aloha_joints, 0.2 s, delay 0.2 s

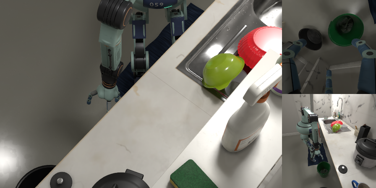R joints 29 79 94 0 -20 -97, 380 -277 512, 25 -22 -94, 38 92 -11, 130, tips 0 -73 146, 64 37 147, -63 36 147. Torso joints 265. Camera 1277 -142 2401, -45 1 -89, 8 100 -2
[0.513, 1.380, 1.645, -0.002, -0.345, -1.696, 0.92, 0.000, -0.073, 0.146, 0.064, 0.037, 0.147, -0.063, 0.036, 0.147, 0.265]

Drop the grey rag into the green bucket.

done
